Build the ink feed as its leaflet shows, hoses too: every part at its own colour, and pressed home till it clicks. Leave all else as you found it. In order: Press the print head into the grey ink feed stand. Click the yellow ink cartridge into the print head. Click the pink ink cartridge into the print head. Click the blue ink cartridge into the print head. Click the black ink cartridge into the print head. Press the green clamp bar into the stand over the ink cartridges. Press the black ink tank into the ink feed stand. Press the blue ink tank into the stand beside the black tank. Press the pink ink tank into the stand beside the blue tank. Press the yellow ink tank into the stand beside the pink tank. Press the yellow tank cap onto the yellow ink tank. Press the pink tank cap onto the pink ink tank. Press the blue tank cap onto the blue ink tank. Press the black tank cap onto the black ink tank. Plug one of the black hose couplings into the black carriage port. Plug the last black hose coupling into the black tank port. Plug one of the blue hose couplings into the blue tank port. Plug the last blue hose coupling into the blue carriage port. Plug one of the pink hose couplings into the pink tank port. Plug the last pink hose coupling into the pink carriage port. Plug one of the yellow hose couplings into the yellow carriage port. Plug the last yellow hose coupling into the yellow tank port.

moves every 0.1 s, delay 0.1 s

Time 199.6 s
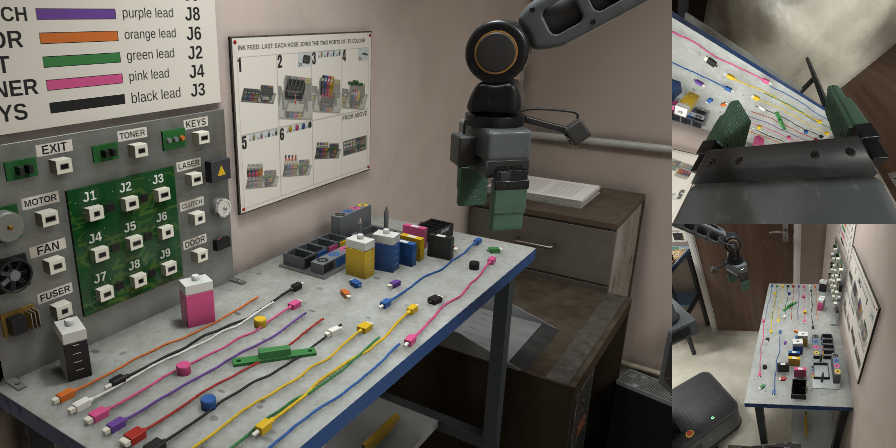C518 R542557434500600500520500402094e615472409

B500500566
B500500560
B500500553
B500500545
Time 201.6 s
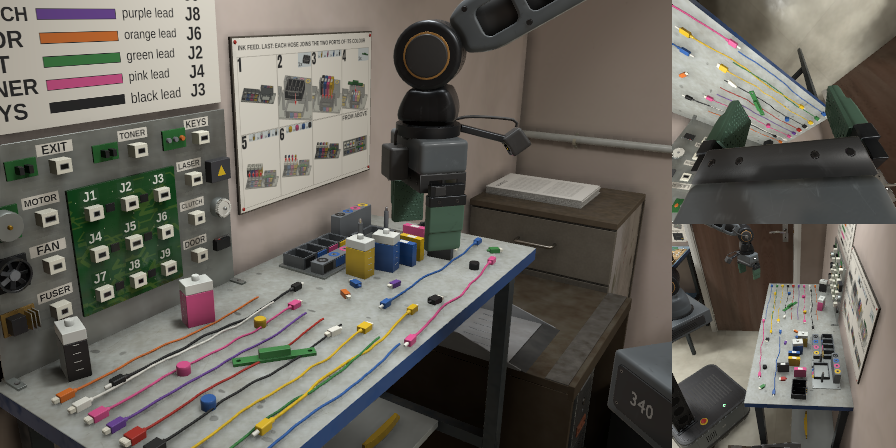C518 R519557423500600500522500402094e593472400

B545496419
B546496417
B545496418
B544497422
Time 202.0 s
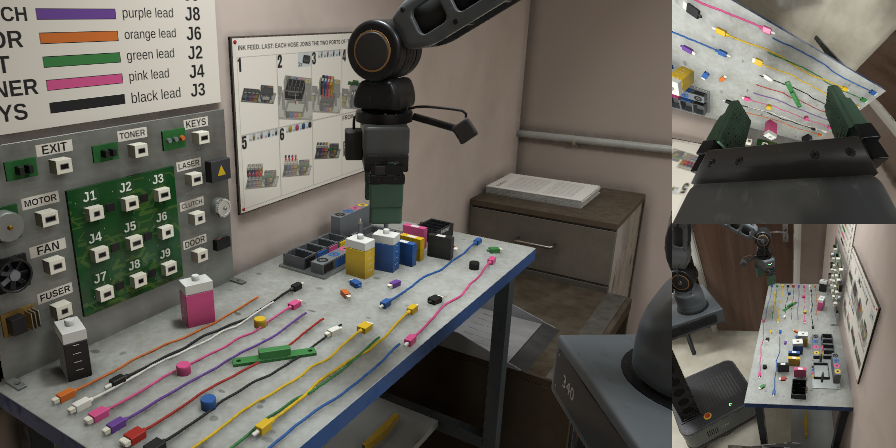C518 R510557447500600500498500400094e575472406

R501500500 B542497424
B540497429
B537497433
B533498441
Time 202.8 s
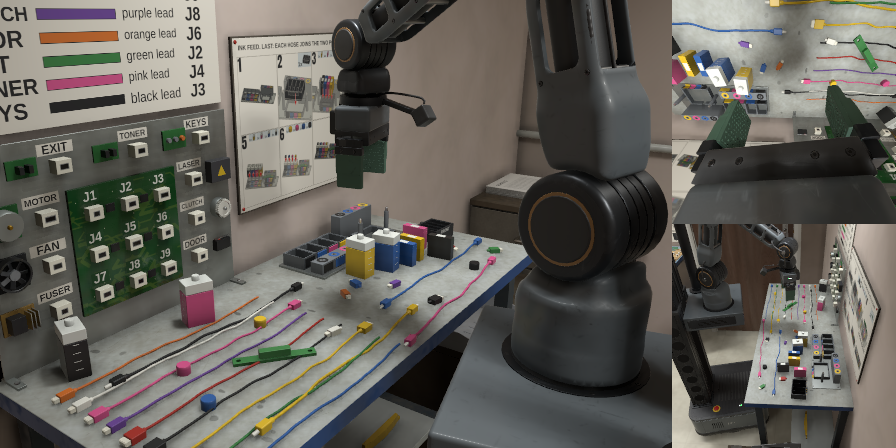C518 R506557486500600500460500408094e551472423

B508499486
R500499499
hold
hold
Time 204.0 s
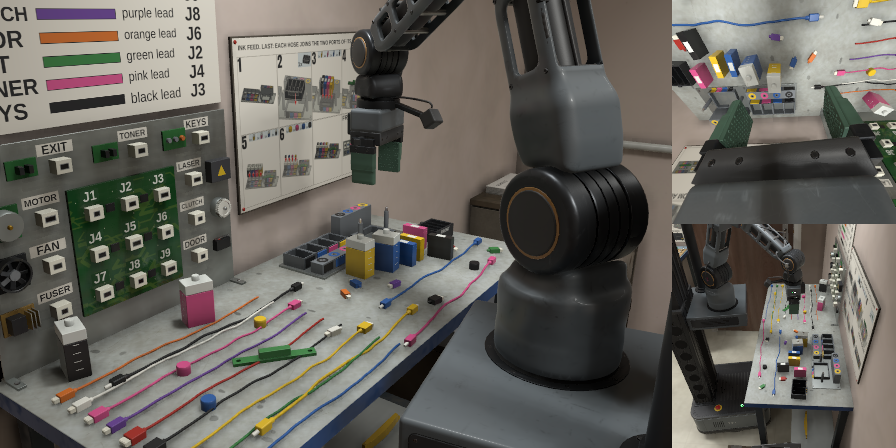C518 R514562506500600499452499413084e547476437

R530516552501504500465
R529516552501504499500
R528516555501505499500
R529517556501505500500
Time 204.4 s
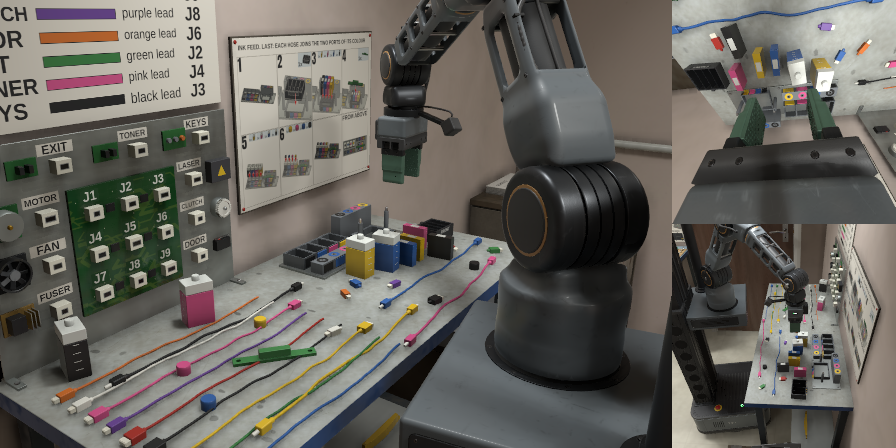C518 R527568528500600499446499416048e547484454

R530518555501505500500
R530520553501504500500
R527522550501504500500
R524524546501504500500
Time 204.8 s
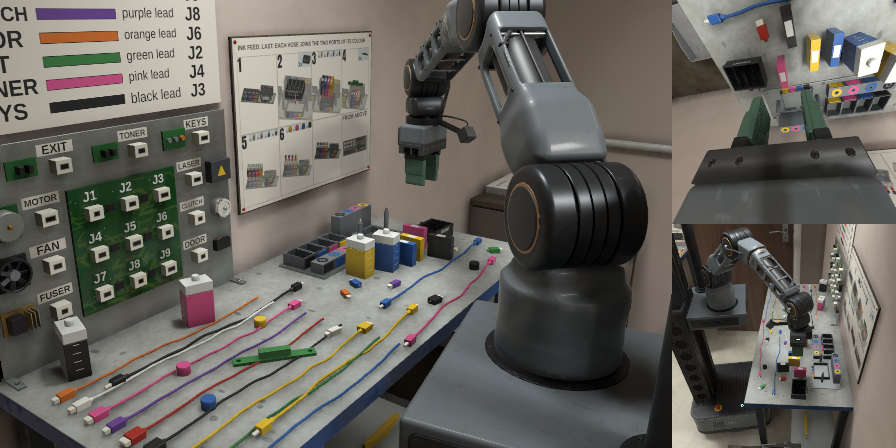C518 R539576551500600499441499419040e550500471

R517525533501503500500
R509524517
R503516507
R500508503
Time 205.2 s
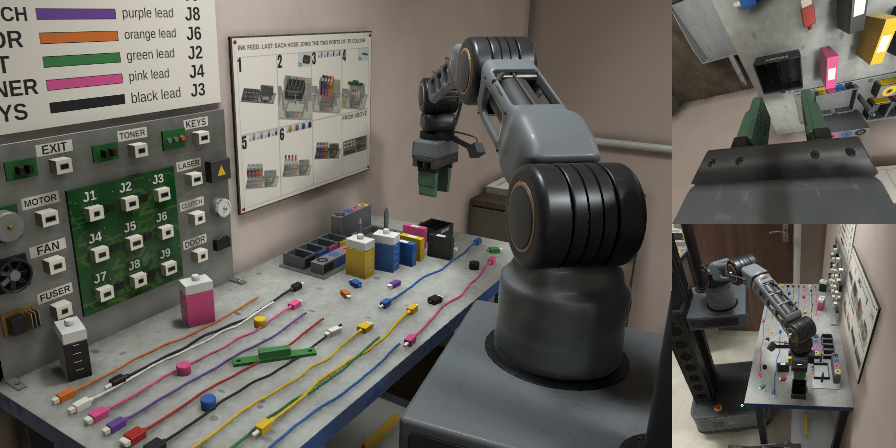C518 R547586565499600500437499422040e554517482

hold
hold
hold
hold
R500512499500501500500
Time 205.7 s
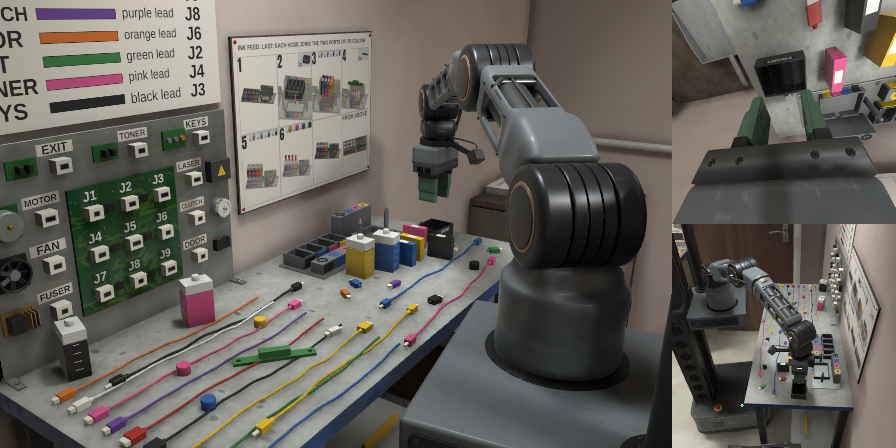C518 R547588566500600500437500422040e553519483

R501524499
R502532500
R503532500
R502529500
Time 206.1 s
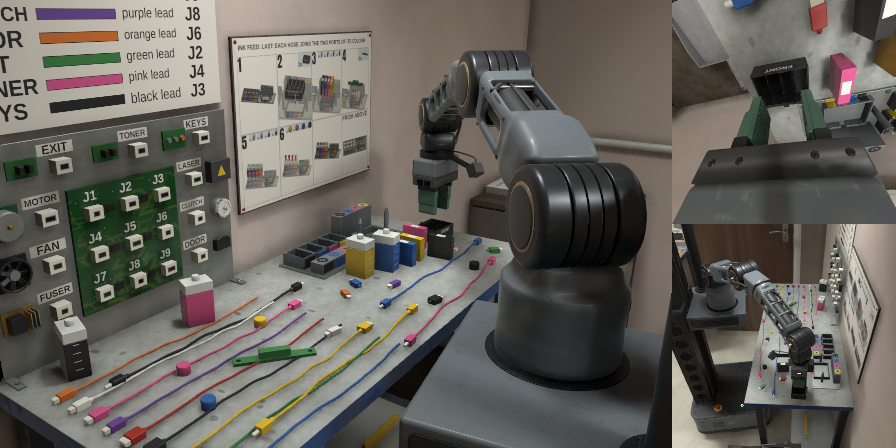C518 R548597565500600500437500423040e554522484

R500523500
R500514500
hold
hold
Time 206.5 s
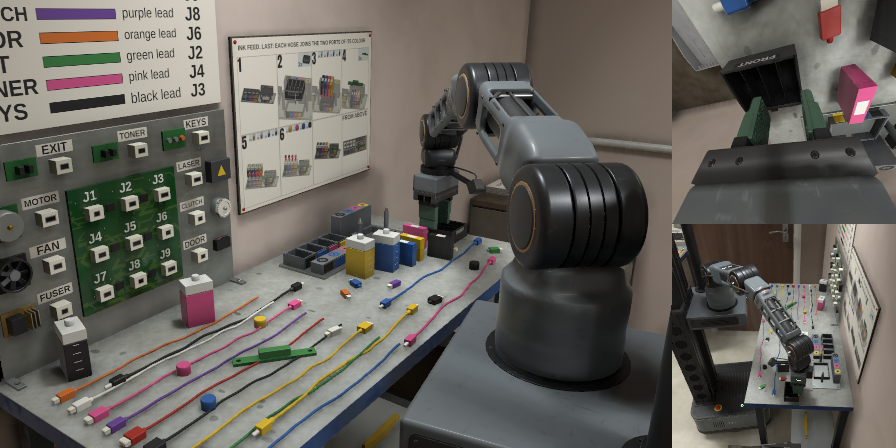C518 R548603566500600501437500423040e554526486

R500502499
R500489499
R500475499
R500464499
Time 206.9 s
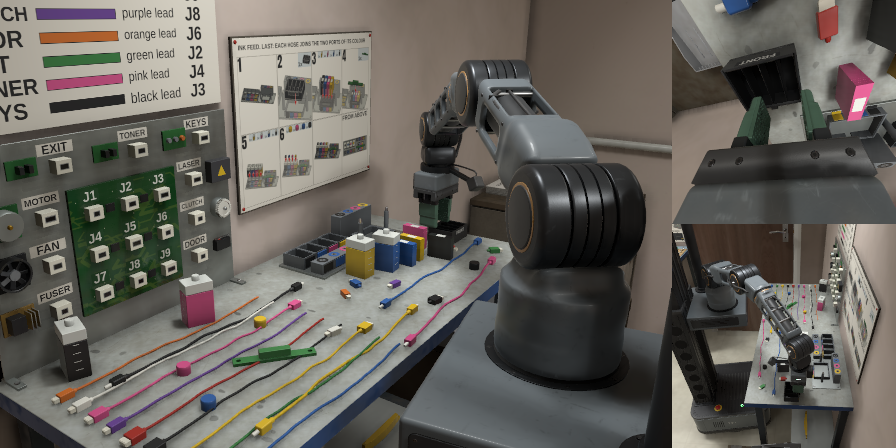C518 R548600565500600500437500423040e554525485

R500464499
R500470499
R500483499
R500497500
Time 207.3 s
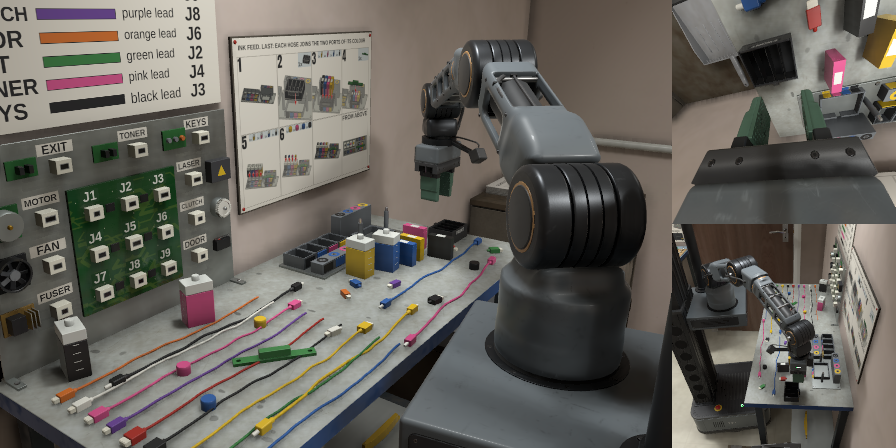C518 R548587565500600501437500423040e554518483

R500505501
R500505501
hold
hold
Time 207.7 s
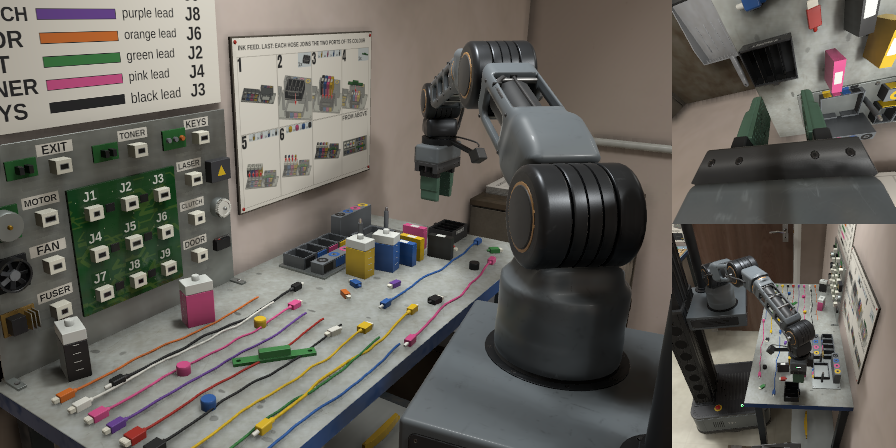C518 R548588565500600500437500423040e554518483

hold
R511491498500498500500
R520485497500496500500
R519494497500497500500
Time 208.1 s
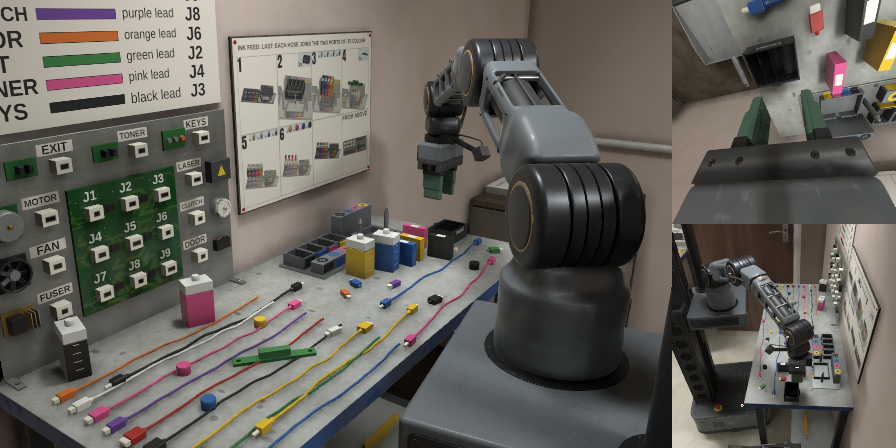C518 R551586565500600500438500421040e555517482

R511510498500498500500
R505514499
R503507499
hold
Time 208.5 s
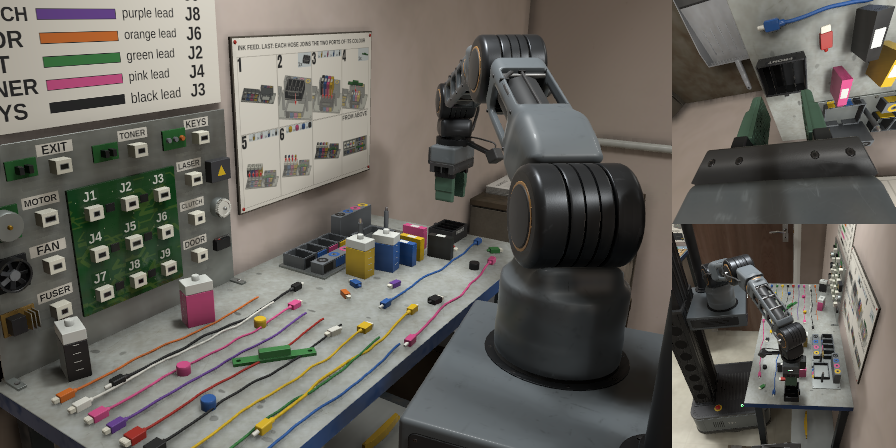C518 R555588564500600500440500420040e557516482

hold
hold
R501512500
R501525499
R500534499
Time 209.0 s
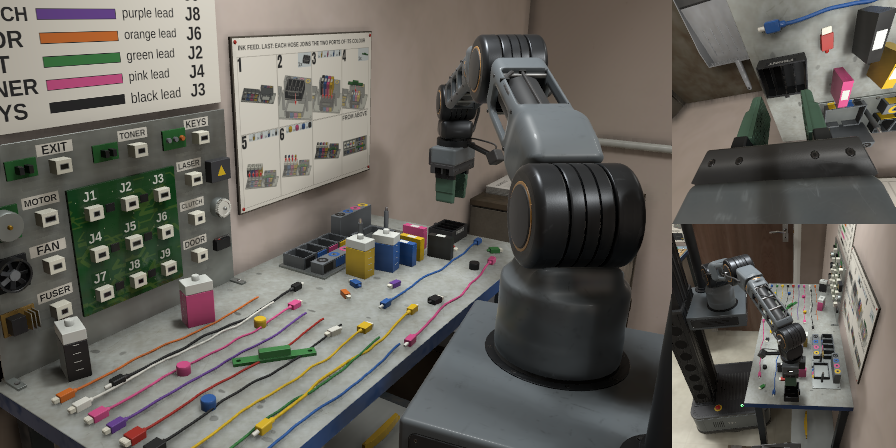C518 R556590564500600500440500420040e557516482

R499533500
R499529501
R500522501
R500512500
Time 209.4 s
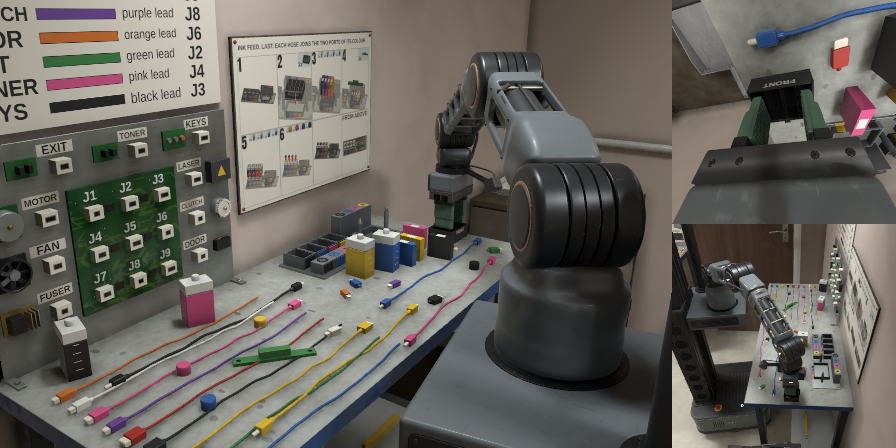C518 R556603564500600500440500420040e557523485

R500504500
hold
hold
R500500500500500499460
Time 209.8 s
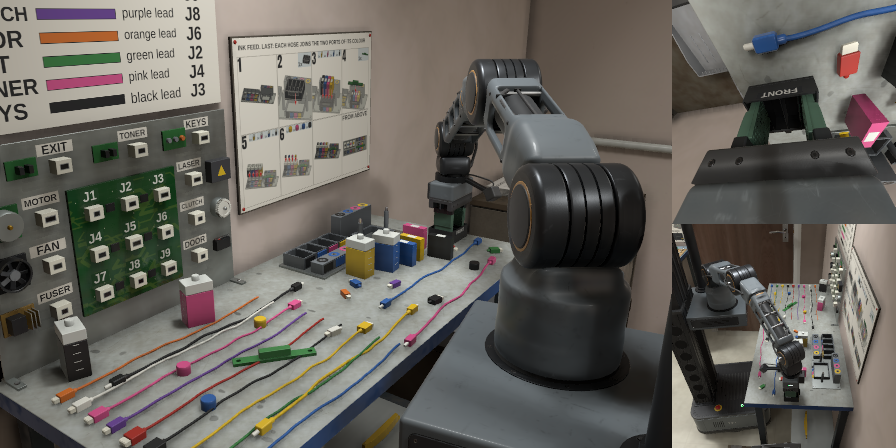C518 R556607564500600500440500420040e557525485

hold
hold
hold
R500497500
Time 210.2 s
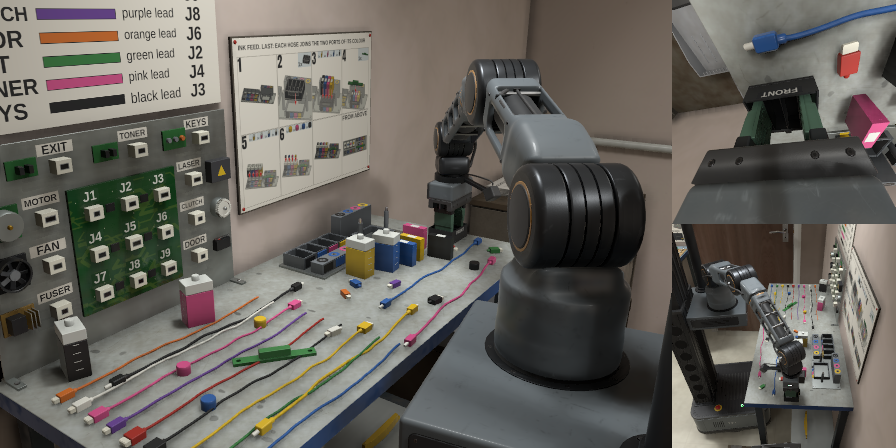C518 R556607564500600500440501420036e557525485

R500483500
R499466500
R498449498
R497443497
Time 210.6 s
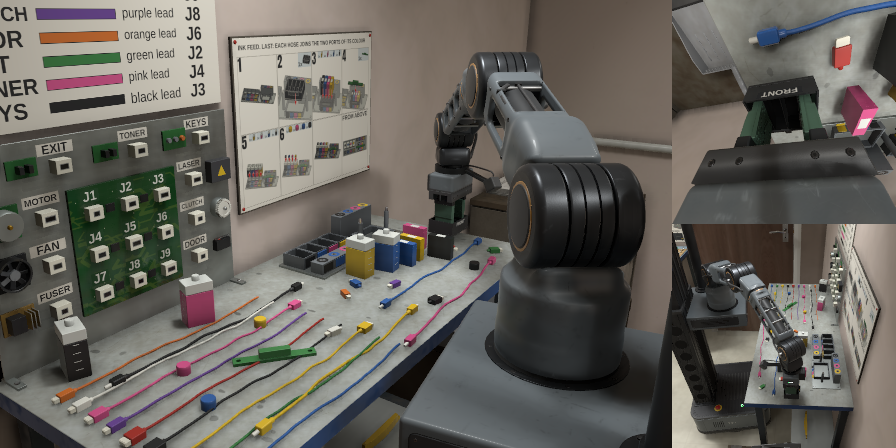C518 R556600564500600500440501420035e557521484

R492452497
R483469497
R466485496
R451495494
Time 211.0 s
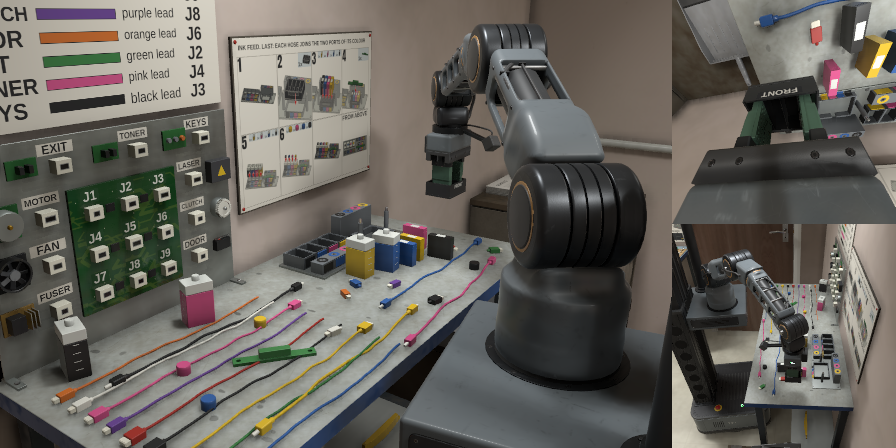C518 R552581563500600500440501420035e556512480

R441500494
R440500495500499501500
R447503496
R459508496
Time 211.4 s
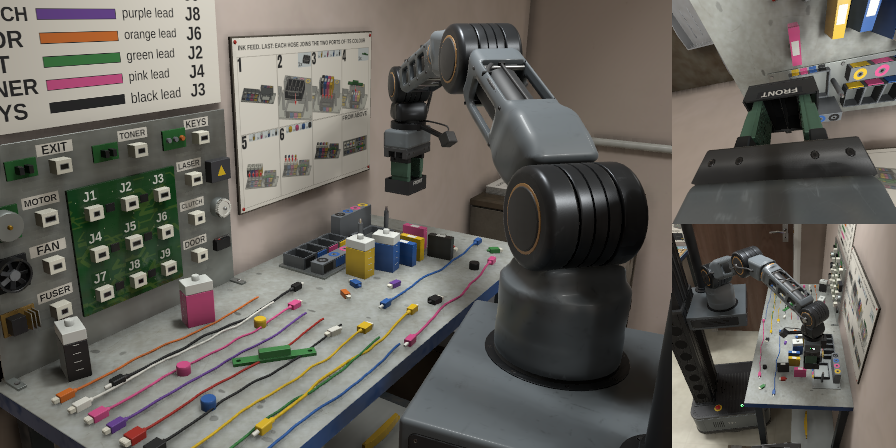C518 R529579561500600500441500419035e545512479

R473525498
R486540501500500500500
R494544502
R497536502
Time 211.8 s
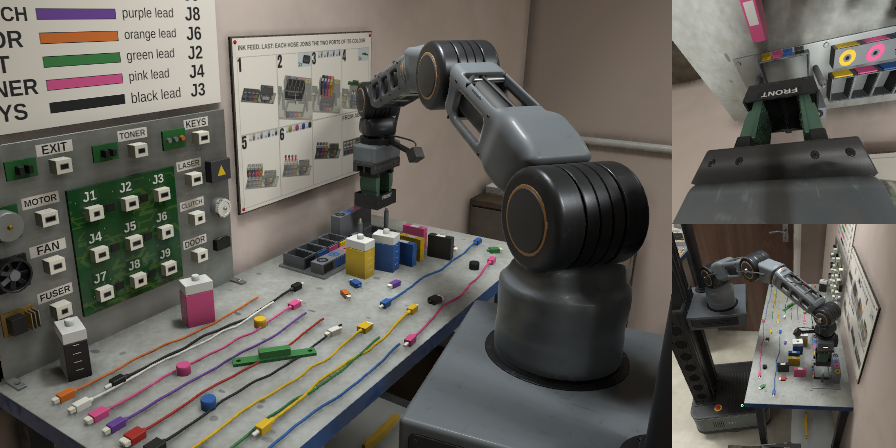C518 R516589560500600500441500419035e539519480

R499521500
R500509499
R500501499
R500500499
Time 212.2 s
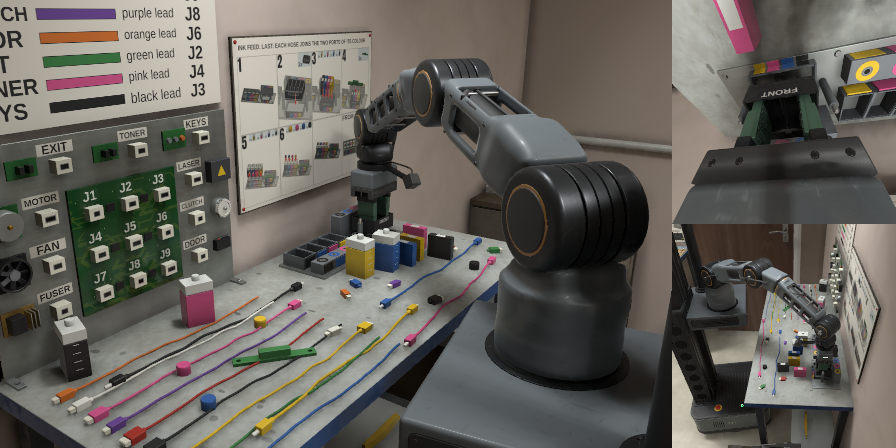C518 R516599560500600500441500419035e538524482

hold
hold
R501502499
R501505499
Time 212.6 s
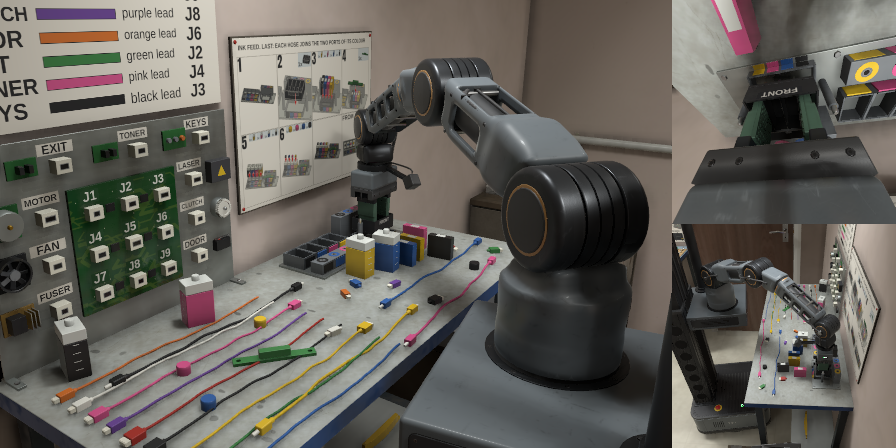C518 R516599560500600500441500419035e538524482

R501507499
R501507499
hold
R500502500
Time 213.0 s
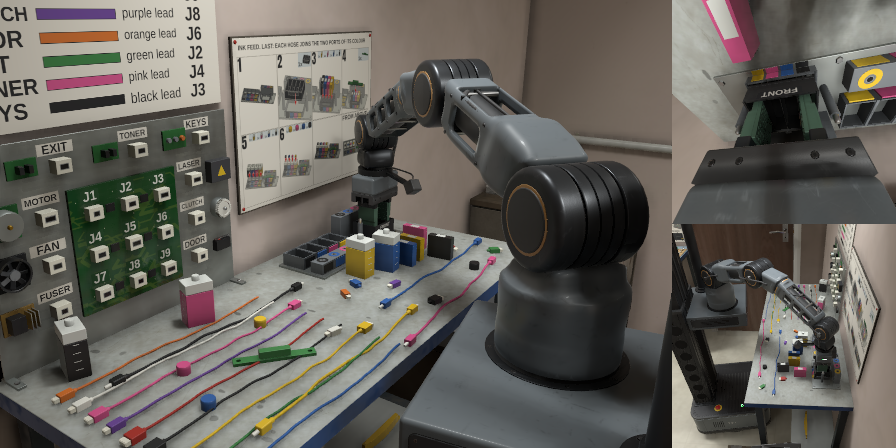C518 R516602559500600500441500419035e538524482

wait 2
R500499500
R499496500
R500494500
R500494499
R501497500
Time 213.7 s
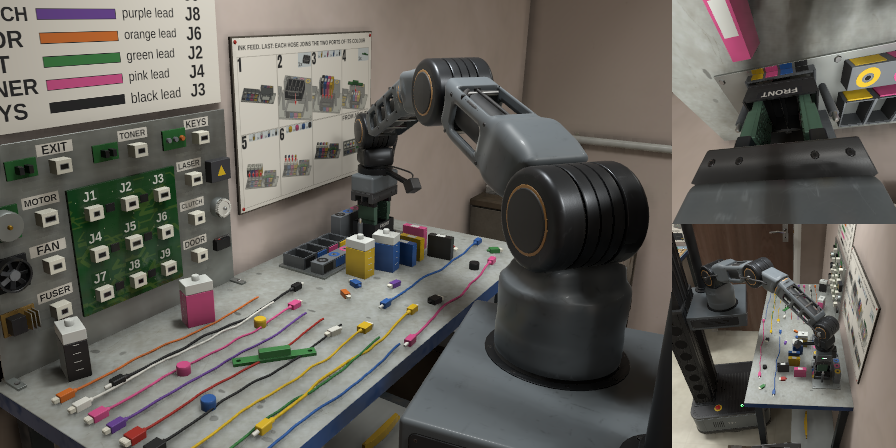C518 R516601559500600500441500419035e538524482

hold
R500500500
hold
hold
R500501500
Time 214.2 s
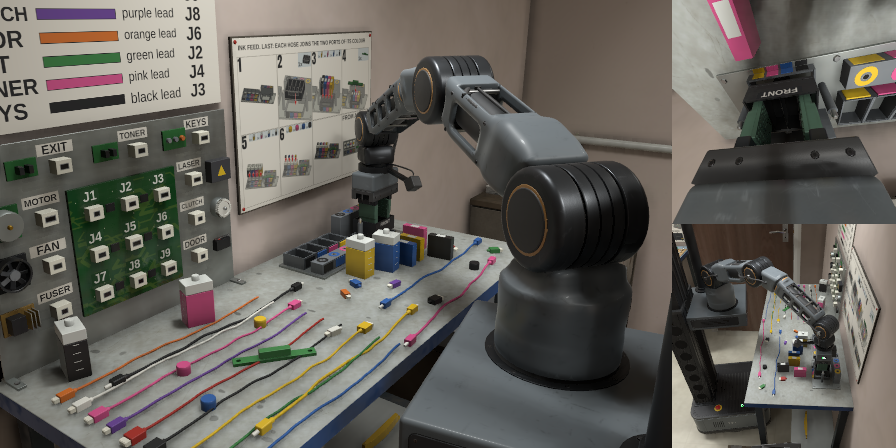C518 R516600559500600500441500419035e538523482

R500503500
R500506499
R500507499
R500505499
